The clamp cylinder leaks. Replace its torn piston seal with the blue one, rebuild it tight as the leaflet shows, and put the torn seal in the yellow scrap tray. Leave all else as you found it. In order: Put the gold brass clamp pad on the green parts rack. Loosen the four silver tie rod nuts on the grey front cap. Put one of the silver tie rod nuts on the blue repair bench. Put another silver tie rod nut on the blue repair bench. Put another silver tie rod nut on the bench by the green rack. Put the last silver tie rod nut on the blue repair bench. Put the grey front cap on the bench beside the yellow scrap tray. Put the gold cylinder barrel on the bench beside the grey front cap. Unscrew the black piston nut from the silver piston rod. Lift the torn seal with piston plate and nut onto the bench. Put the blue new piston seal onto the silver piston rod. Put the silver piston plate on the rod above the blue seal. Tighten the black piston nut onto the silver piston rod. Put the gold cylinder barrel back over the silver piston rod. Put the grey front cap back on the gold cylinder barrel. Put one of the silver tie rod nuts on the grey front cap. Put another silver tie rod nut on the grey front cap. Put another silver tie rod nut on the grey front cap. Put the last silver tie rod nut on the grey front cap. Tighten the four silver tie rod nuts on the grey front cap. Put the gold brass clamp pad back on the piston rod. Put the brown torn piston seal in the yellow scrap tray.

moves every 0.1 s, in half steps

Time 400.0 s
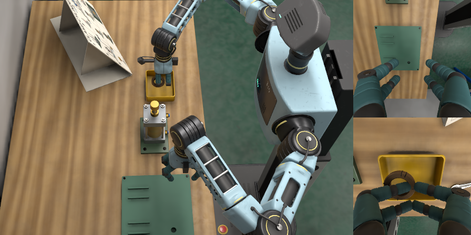C557 R503849515500600500494500600003t519491608i519510608m481506607r481494607e547775574 L518799395500600500600500506049t519533631i519467631m481467631r481533631e567767341

hold
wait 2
R502510500
R502524500
R500546500
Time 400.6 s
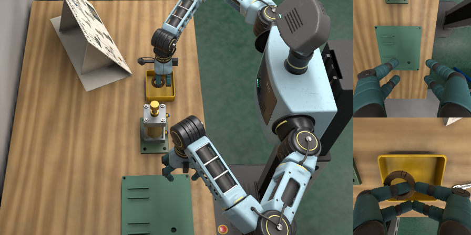C557 R503850515500600500494500600003t519491608i519510608m481506607r481494607e547776574 L518799395500600500600500506049t519533631i519467631m481467631r481533631e567767341

R500560500
R502560500
R502552500
R504538499498502502500e491506492
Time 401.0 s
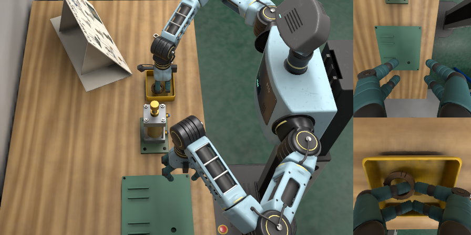C557 R502861515501600501494500600003t519491608i519510608m481506607r481494607e545779572 L518800395500600500600500506049t519533631i519467631m481467631r481533631e567767341

R502524500e496502497
hold
hold
hold
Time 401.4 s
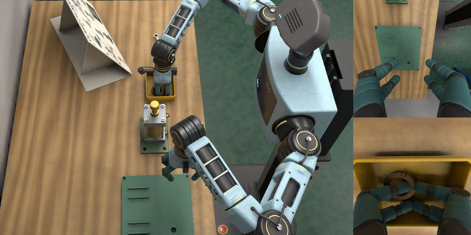C557 R502864515500600500495500600003t519491608i519510608m481506607r481494607e545780572 L518799395500600500600500506049t519533631i519467631m481467631r481533631e567767341

R502498500500498500500i500495497m500496497r500504497
Rt500501499i500498499m500499499r500501499
Rt500499500i500501500m500501500r500499500
R502500500500502500500t500497500i500503500m500503500r500497500
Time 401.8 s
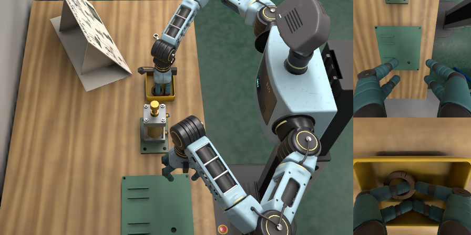C557 R502864515500600500494500600005t519490609i519511609m481507608r481493608e545780572 L518799395500600500600500506049t519533631i519467631m481467631r481533631e567767341

Rt500495500i500505500m500505500r500495500
R502498500t500489500i500511500m500512501r500488501
R502486500t500491500i500512500
R502470500t500495500m500508501r500492501
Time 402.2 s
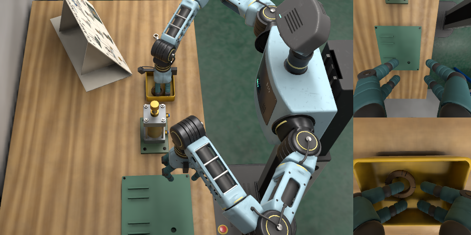C557 R502863515500600500495500600027t519480609i519522609m481517609r481483609e545780572 L518800395500600500600500506049t519533631i519467631m481467631r481533631e567767341

R502446498i500501500
R502424500i500497500
R505400503500498500500r500499500
R506382509
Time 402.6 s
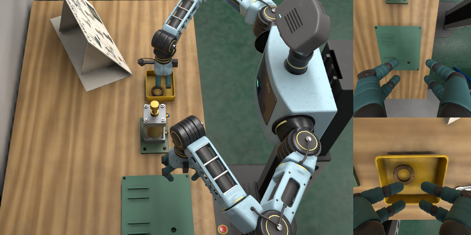C557 R503850515500600499495501600026t519479609i519521609m481520609r481480609e547776574 L518800395500600500600500506049t519533631i519467631m481467631r481533631e567767341

R512372521
R516370532
R522372541
R525376546
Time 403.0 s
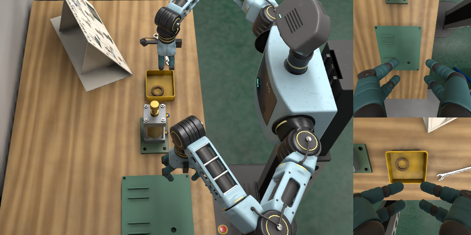C557 R505828521499600499494501600025t519479609i519520609m481520609r481480609e554771579 L518799395500600500600500506049t519533631i519467631m481467631r481533631e567767341

R525384546
R524394544
R519410537e525480509
R516428530
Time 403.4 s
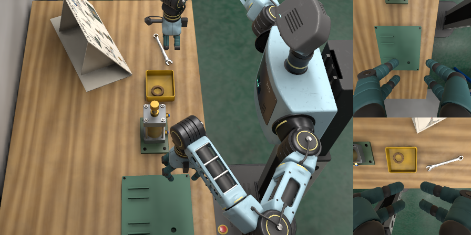C557 R509810528499600499494501600025t519479609i519520609m481520609r481480609e561768582 L518800395500600500600500506049t519533631i519467631m481467631r481533631e567767341

R512448521 L502498500
R507466514
R505482507
hold
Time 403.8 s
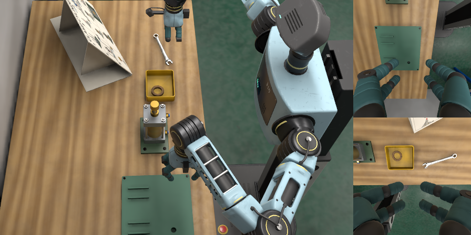C557 R510805530500600499494501600025t519479609i519520609m481520609r481480609e563767583 L518799395500600500600500506049t519533631i519467631m481467631r481533631e567768341

hold
R502498498
hold
hold
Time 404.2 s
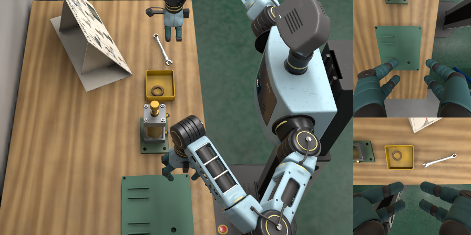C557 R510805530500600500494500600025t519479609i519520609m481520609r481480609e563766583 L518799395500600500600500506049t519533631i519467631m481467631r481533631e567768341

hold
hold
hold
hold
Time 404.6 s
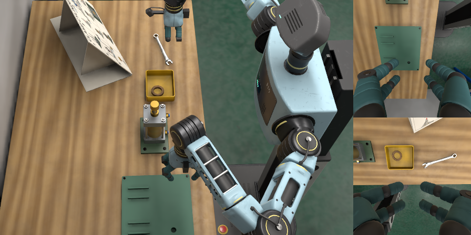C557 R510805530500600500494500600025t519479609i519520609m481520609r481480609e563766583 L518799395500600500600500506049t519533631i519467631m481467631r481533631e567768341

done
